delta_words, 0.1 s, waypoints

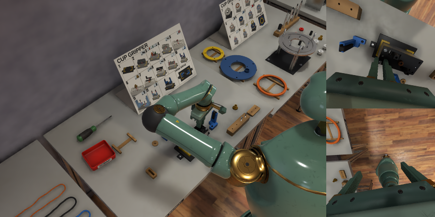R 756 952 880, 0 100 -1, 82 0 -57, 110. L 162 1086 833, 0 100 0, -60 0 -80, 14. Base. Camera 1184, 0 76 65, 100 0 0

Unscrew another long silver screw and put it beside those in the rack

R right 0 L right 0 cw 20 open 1 B500500500
